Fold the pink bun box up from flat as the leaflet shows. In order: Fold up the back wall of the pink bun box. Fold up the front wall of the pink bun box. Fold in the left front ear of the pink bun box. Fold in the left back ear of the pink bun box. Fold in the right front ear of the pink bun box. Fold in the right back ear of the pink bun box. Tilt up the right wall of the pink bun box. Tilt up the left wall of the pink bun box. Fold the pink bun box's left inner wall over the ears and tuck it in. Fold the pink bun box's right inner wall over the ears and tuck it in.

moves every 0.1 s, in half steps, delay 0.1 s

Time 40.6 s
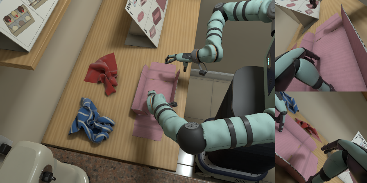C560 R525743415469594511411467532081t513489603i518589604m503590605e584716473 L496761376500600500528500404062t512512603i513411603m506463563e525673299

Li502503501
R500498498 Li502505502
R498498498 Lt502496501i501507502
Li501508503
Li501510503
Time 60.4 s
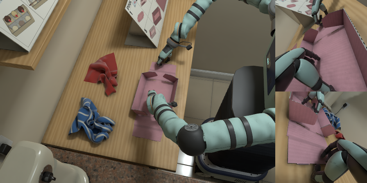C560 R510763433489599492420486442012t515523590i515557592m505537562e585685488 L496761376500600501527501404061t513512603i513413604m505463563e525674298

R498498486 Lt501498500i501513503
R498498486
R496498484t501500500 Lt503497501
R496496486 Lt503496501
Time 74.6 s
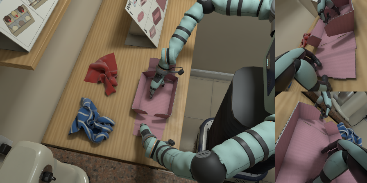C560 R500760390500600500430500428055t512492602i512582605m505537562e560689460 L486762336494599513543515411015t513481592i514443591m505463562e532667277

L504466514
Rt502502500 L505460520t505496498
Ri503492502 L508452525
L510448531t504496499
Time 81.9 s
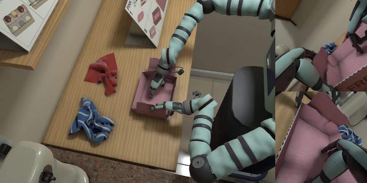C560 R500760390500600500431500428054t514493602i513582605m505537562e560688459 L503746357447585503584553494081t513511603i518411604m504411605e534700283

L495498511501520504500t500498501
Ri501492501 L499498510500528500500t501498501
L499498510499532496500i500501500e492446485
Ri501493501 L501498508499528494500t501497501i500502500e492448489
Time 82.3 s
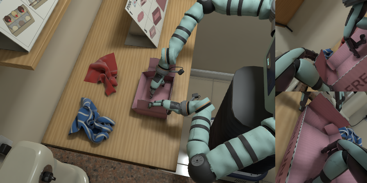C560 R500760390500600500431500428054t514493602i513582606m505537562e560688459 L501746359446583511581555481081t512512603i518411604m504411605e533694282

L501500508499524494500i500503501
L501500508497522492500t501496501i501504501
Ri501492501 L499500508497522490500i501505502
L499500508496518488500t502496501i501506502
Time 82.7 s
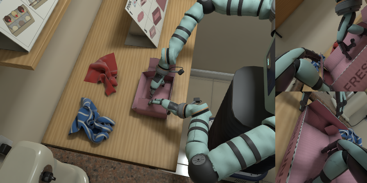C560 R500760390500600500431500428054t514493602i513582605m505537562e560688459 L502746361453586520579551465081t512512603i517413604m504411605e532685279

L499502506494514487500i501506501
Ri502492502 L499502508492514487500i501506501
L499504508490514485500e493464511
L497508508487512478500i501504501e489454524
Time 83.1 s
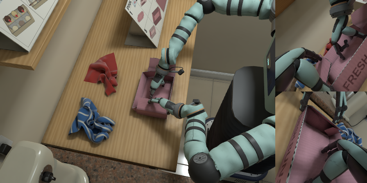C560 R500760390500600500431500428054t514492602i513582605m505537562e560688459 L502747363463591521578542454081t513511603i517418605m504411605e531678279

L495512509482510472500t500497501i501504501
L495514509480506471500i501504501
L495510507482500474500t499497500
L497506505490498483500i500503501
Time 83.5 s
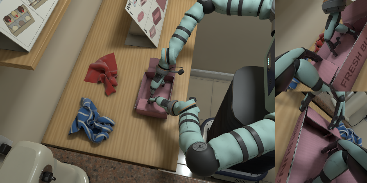C560 R500760390500600500431500428054t514493602i513582606m505537562e560688459 L502750364482598512580522444081t514510603i518420606m504411605e529668285

hold
Lt499496500
hold
L498504500498500498500i500501500
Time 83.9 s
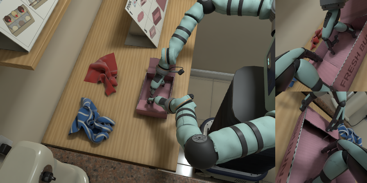C560 R500760390500600500431500428054t514493602i513582606m505537562e560688459 L502750365489599508582514444080t514509603i518422607m503410605e528666288

Lt499497501i500500499
Ri502492501 Li500499500m500501501
Li500499500
Ri502493501 Li500499500
Lt499497500
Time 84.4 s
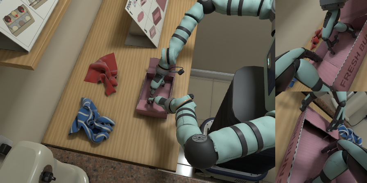C560 R500760390500600500431500428054t514493602i513583605m505537562e560688459 L502750365488599508582514444081t514508603i518421607m503410605e528665288

Ri502492502 Li500499500
Ri502491502 Lt498498500i500499500
Lt498497501
Li500499500m501502501
Li500498499
Lt498497500
Li500496499
Li500493499
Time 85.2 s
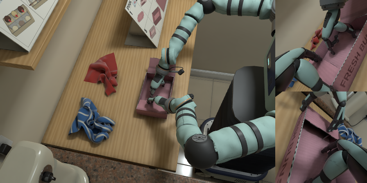C560 R500760390500600500431500428054t514493602i513582605m505537562e560688459 L501750365488599508582514444081t513509603i518418606m503410605e528665288

Lt498497500i500494499
Li500496499
hold
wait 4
Lm501503501
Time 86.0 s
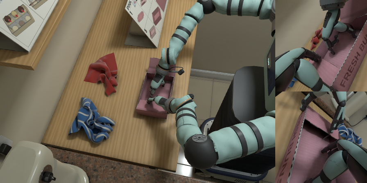C560 R500760390500600500430500428054t514493602i513582605m505537562e560688459 L501750365488599508582514444081t513508603i518411604m503410605e528666288

hold
R504502501
R504482501
R500460502498504502500t500498501
R492442501492512511500t497497501i499506499 Lt498498500m500503501
R486446502488516516500t497497501i499513498
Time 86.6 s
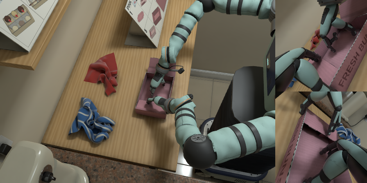C560 R500756391500600500430500429050t516493603i515574607m505537562e560686461 L501751365489599508582514444081t512507603i518411604m504410605e528666288

R482464503486518518500i498513497
R474480502484518518500 Lt500499500
R468488503484518518500i499503499 Lm499503500
R458498504487518520500
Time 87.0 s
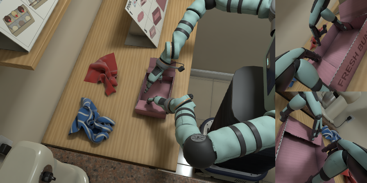C560 R495748391486599490422483440059t513490603i513587605m505537562e563688465 L501751365489599508582513444081t511506603i518411604m504410606e528665288

R448510503487518520500 Lt501500500
R458520502488514516500
R482530501 Lt501500500
R496530501499502504500 Lt501499500
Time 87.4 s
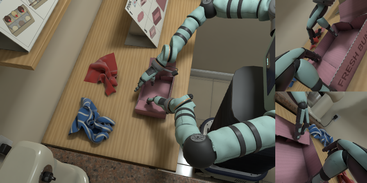C560 R484750391473595483418468452060t513490603i513589604m505537562e565700462 L501751365489599508582513444081t512507603i518411604m503410605e528665288

R502524502
R504518499500494502500 Lt501499500
R507516495500486500500 Lt501500501
R507516493500478498500
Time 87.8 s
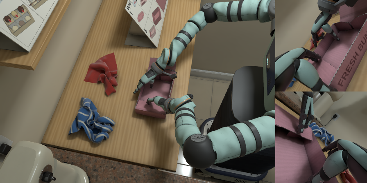C560 R484755391471594482420466451060t513490603i513589604m505537561e566704461 L501751365489599508582513444081t513506602i518411604m503411605e528665288

R507514491500472498500
R505512495500478498500 L500498498503500504500t501499500
R502510498502490498500i501500500 L500494498507498509500m501501500
R502510498502496498500m500500503 L501492496510498513500
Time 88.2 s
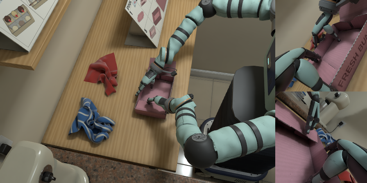C560 R485756390474594477429465439061t514490603i511589603m505537561e562694460 L501751365488599508582515444081t514507603i518411604m503412605e528666287

Rt498499500 L503492495510496515500
Ri502499501m500500503 L501492496508496511500
Ri503499501m500500503 Lt499499500
Rm500500504 L500498500m500499500
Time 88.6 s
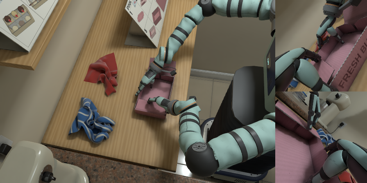C560 R485756390474594477430465438061t513489603i511590603m505536561e561693460 L501749364478597514581526447081t514507603i518411604m504412605e529671283

Ri503498501
Ri503498501
Rt501500500
Lt499499500
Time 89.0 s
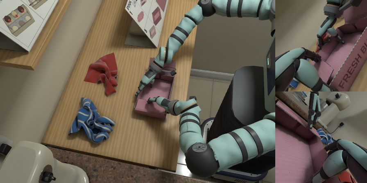C560 R485756390474594477430465438061t512489603i512590603m505536563e561693460 L501749364478596514581526448081t514507603i518411604m504411605e529671283

Ri503497501
Ri503496502
Rm500501501 L500500498
Rt500501500 Lm500499500
Ri503495502 L500498498
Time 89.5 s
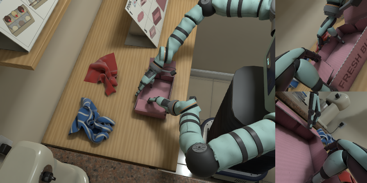C560 R485756390474594477430465438062t513489603i513591603m505536563e561693460 L501749364478596514581526448081t514506603i518411604m504411605e529671283

R505510495i503494502
Lt498500500
Ri503494502
Rm499500501 Lm499500500
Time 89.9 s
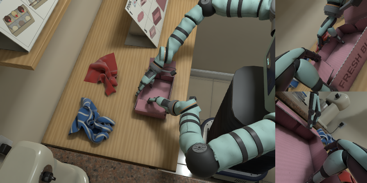C560 R485756390474594477430465438060t513490603i513589603m505537563e561693460 L501749364478596514581526448081t513507603i518411604m504410605e529671283

Lt499499500
Rt500499500 L497500505498506498500
L495500507495512495500
Ri502495501 L495506507492508487500e492470527
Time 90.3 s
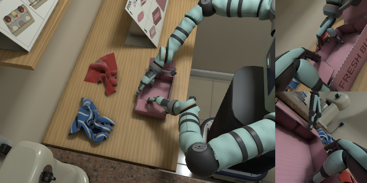C560 R485756390474594477430465438060t513490603i514589604m505536562e562693460 L501749365479597514580525445081t513507603i518411604m503410605e529671283

L495510505487502482500
Ri501495501 L496506503490500487500
Ri501494502 L496500501495498495500m501501500
Ri501493502
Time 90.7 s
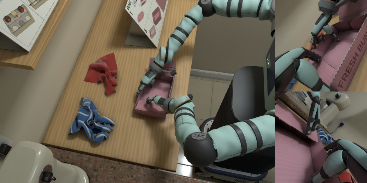C560 R485756390474594477430465438060t513489603i513587604m505536562e561693460 L501751365489599508580514442081t513507603i518411604m503410605e528665289

Ri502491503m501501502 Lm501501501
Ri502490503
Ri502489503
Ri502487503 L502500498500502498500
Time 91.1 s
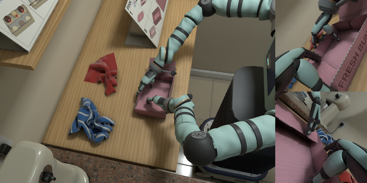C560 R485756390474594477430465438060t513489603i512586604m505536562e561693460 L501751365489599507581513443081t513508603i518411604m504410606e528664289

L505502493497506494500
Ri503488503 L506502487495516493500
L508500483495528497500
L501498482498534498500m499502500
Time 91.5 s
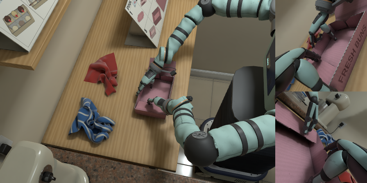C560 R485756390474594477430465438059t513489603i512585604m506536562e561693460 L502752363493600506576509435081t513506603i518411604m504410606e528663288

L488500484500532498500t500502501
Rt500501500 L477498493t500503500
L468498503500500500500t500503500
Ri504489502 L471500506500488500500m499501499
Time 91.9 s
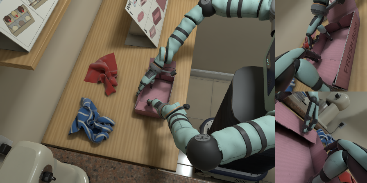C560 R485755390474594477430465438059t513489603i512585605m506536562e561694460 L499752361495600507564509423081t513508603i518411604m504411606e529660286

L480500505500480500500t500502500
Rm499502503 L486498504500476500500
L488498504500474502500
Ri504490503 L490498501500474502500m499500501
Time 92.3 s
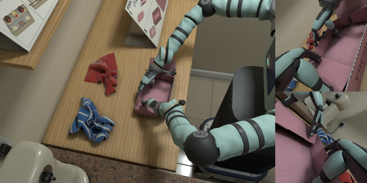C560 R485756390474594477430465438058t513490603i513584604m505536562e561694460 L494752362493600506574509433081t512512602i518411604m504411604e528661288

L492498497500474500500t502497501e496506513
Rt500499500 L493500495500476500500t504496502e496502515
L495500495500480500500t505495502
L496506499495490493500t506494503
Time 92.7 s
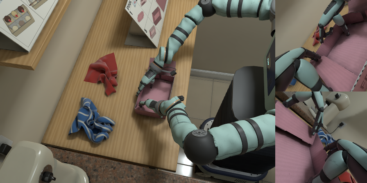C560 R485755390474594477429465438059t513489603i513586605m505537562e561693460 L492751361492600505584510447081t509515601i518411604m505409605e528662290

L497512505490504485500t506493503i500501500m497503501
L501512504490518485500t504490503i500506501m498508500
Rm501501503 L510510501492526489500t503487503i500507501m499508501
L516510496495530493500t502480504i500513503m499508501
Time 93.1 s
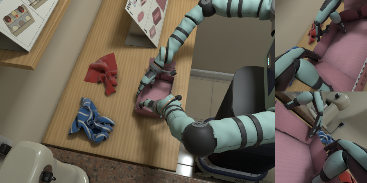C560 R485755390474594476430465438060t513489603i513586605m505537562e562693460 L493753361500600500580500441081t511510603i518415605m504411605e527659294

Rm501500503 L518508495497532496500t502462501i499525501m500515501
L515506494498532498500t503453494i499532498m500520499
L513504494500532498500t504460492i499526496
L510502497500532500500t506462481i500528489m500527495
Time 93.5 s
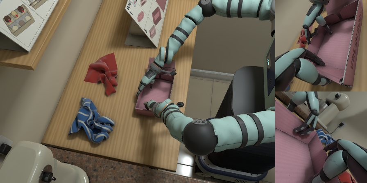C560 R485755389474594477430465438059t513489603i513584605m506536563e562694460 L496755360502600497563497423028t510475605i517443606m504426605e528657295

L508500499500532500500i500526489m499529494
L508502499498532498500t509469481i499526488m499527494
Rm499501502 L506502499496532499500t511469481
Ri502490502 L506502499494532499500t512467480m500517495
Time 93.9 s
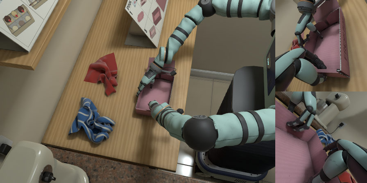C560 R485755389474594477430465438059t513489603i514584605m506536563e562693460 L498756359502600497542496409005t508467602i517456602m503444604e528654297

L506500499492532497500i499515493
Rm500501502 L506500499490530497500i499516492
L504500499488530498500
L504500499490524497500t510469481i498521489m501513496
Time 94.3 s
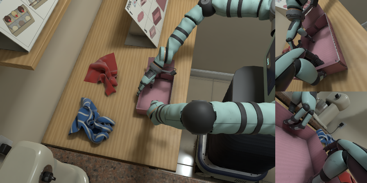C560 R485755390474594477430465438058t513489603i514583605m505537562e562693460 L499756359501600491519491402002t510465601i518455603m503447604e527650306

L502502498
hold
Ri501491501
Rm500500502 L502506498t509469480i498522487
hold
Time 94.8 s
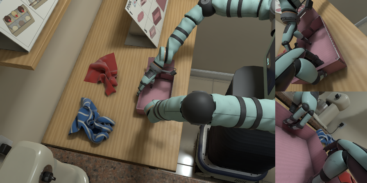C560 R485755390474594477430465438058t513489603i514583605m505537562e561693460 L499756359501599488511488401001t510466602i518455604m504449605e528649312

hold
Ri500493502
L504508497
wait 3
Rm500500501 L502510498
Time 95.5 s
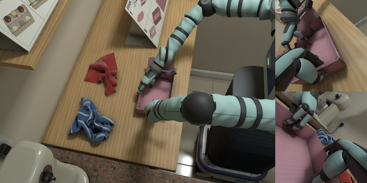C560 R485755389474594477430465438058t513489603i513582605m505537562e561693460 L499756359501599488511488401001t510466602i518455603m504449604e528649312

hold
hold
Ri502492501 Lm500511494
hold
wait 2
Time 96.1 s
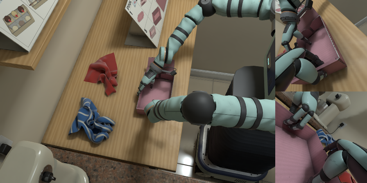C560 R485755389474594477430465438057t513489603i513580605m505537562e561693460 L499756359501599488511488401001t510466602i518456603m504450604e528649312

hold
hold
Rm499500502
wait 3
Lt510469481m500512494
hold
Rm500499503
hold
hold
Rm501500502
hold
hold
Rm501501501
hold
hold
Lm500513493
hold
hold
L504512499488500498500e499506520
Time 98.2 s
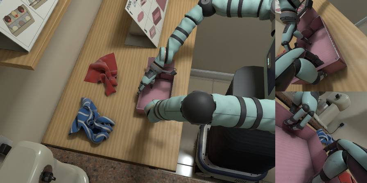C560 R485755389474594477430465438057t513489603i513580605m506536562e561693460 L499756359501599488511487401001t510466602i518456603m504450604e528649312

Rm499500502 L502514502477500495500e499508536
L502518502471498496500e500510542
L502520500471498498500t508467479i498520489m500512495e500514540
Ri502493502 L502520498475500497500e499516536
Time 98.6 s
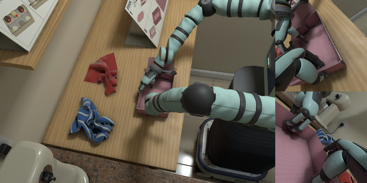C560 R485755389474594477430465438057t513489603i513581605m505536562e561693460 L499757360503596472511472405002t510468603i518457602m504450603e528648318

L501520496479500497500t506473486i499514492m500508497e501516532
L501516494486498498500t503489497i499505498m500503500e499514518
L503508492494496499500t501499500i500499500m500499500
L509488491508492501500t501500500i500498500m500499500
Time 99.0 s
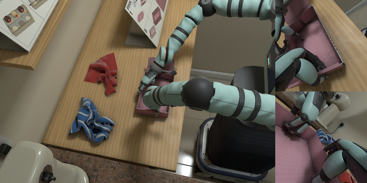C560 R485755389474594477430465438058t513489603i513582606m505536563e561693459 L499757360504592462510462408005t509471603i517458602m504450603e528649323

L515466490520490501500t501500500i501498500m500498500
L513446490520502501500t501501500i500499500m500498500
Rt500501500m500501502 L507442489516514502500t501507500i500494500m500494500
L497456478510520501500t502513501i500485501m500486501
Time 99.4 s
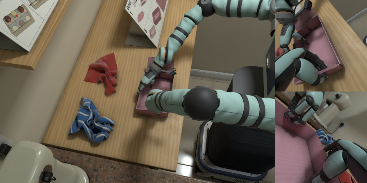C560 R485755389474594477430465438057t513489603i513582606m505536562e561693460 L502749358504596474511473404009t509471603i518452604m504447604e529644313

L492474469504520501500t502512501i500483501m500485501
Ri502493501 L493496477502512500500t502508501i500488501m500492501
L497510492i500496501m500500501
L500514500m500504501
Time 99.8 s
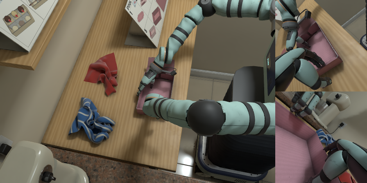C560 R485755389474594477430465438056t513490603i513581606m505536562e561693460 L500746353500597477500477403036t512483604i518437605m504433605e530643303

L500514500
L500518498
R502506498i502493502 L499520494t501500500i500497501m500500501
R502482498 L501520492i500495501
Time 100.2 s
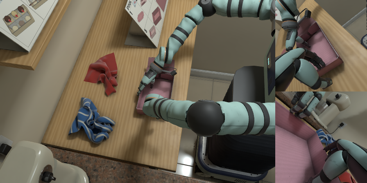C560 R485755390474594477430465438057t513490603i513582605m505537563e561693460 L500746355500598478500478402032t512484604i518441604m504438604e530645303

R504454501502500498500i502492502m501500501 L501516492i500494501
R518434516501512496500m500500499e518474540 L501498492i500492502m500497502e500502498
R535430535501524494500i500498500 L502480498498498500500t500503500i500487502m500493502
R545434546501530494500i499506499 L501480522504490501500t500508500i500482500m500487501
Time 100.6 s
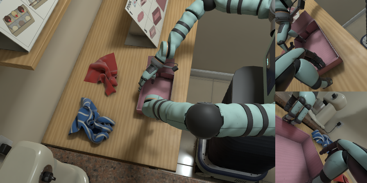C560 R487746392475595479425468442053t513490603i515575607m505537563e563689464 L500746354501597478500478403034t513484604i518437605m504438605e530645302

R548444552501532496500i498512497 L499488551512480502500t500502500i500497500m500497500
R548456552501534496500i498513497 L497496565517476504500t500506500i500498499m500495499
R546466550501534494500 L495504567517476504500i500502500
R544478550501532492500 L493518566519476503500t500509500i500494500m500492500
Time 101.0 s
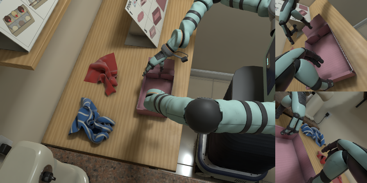C560 R497734404474596487412471463060t513490603i513587604m505537563e572689476 L499744365501599487514487402047t513490604i518429605m504431605e530644305

R544488550503532492500 L492536560519478503500t500502500i500499500m500499500
R543492548503534493500e523490523 L496556543514482502500t500506500i500495500m500495500
R545496548503534493500 L499568522510486503500t500509500i500491500m500491500
R545498548503534492500 L501550508t500515499i500486499m500485500
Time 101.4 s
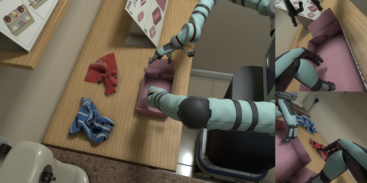C560 R506732415476597494404475486061t513490603i513589604m505537563e579687483 L497754377502600497529497404058t513496604i518425605m504425605e526653311

R545498548503534492500 L502528502t500513499i500489499m500487500
R545508548503534493500 L502516500i500493499
R543518546503532493500 L502514498
R534522540501526494500 L502516498
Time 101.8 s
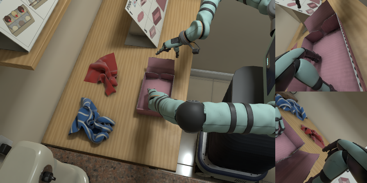C560 R516733426479598501403479510060t513490603i513589604m505537563e585687488 L497760377500600500530500405081t512510603i518411604m504412605e525661311

R524522529501520494500 L502520498m500498500
R512516516501512496500 Lm500498501
R503506506 Lm500497501
Lm500497502
